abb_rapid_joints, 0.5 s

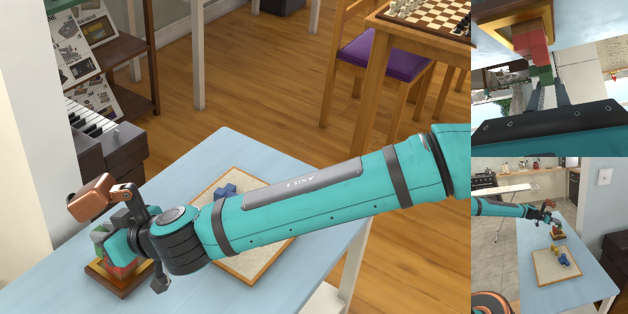R joints -31 4 112 -75 30 91, 773 303 117, 87 -5 -49, 5 100 0, 21. Camera 240 717 808, 41 -66 -63, -84 -55 2
MoveAbsJ [-31.2,4.3,111.6,-75.3,30.4,91.5], vmax, fine, tool0;
g_MoveTo 20.7;

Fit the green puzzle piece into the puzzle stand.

MoveAbsJ [-31.2,4.8,112.6,-77.8,30.1,94.5], vmax, fine, tool0;
g_MoveTo 10.4;
